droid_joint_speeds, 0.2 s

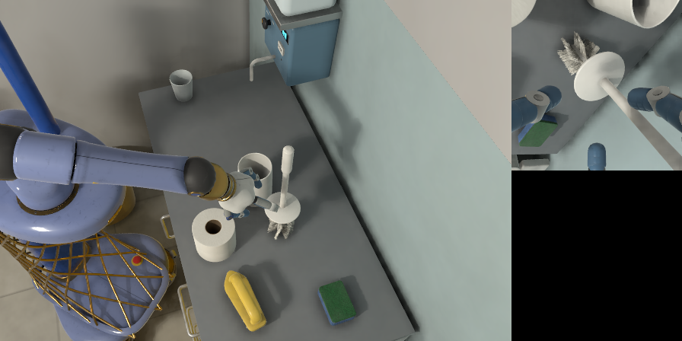R joints 37 39 61 99 -17 35 -34, 594 166 223, 30 46 -84, 46 70 55, 65, tips 0 -43 146, 34 20 146, -34 20 146. Torso joints 594. Camera 831 -326 1161, -25 50 -83, 89 45 0

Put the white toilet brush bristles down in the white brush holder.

[-0.64, 0.25, -0.37, -0.41, -0.17, -0.04, 0.23, 0.65, 0.000, 0.025, 0.002, -0.031, -0.020, -0.003, 0.034, -0.020, -0.003, 0.000]
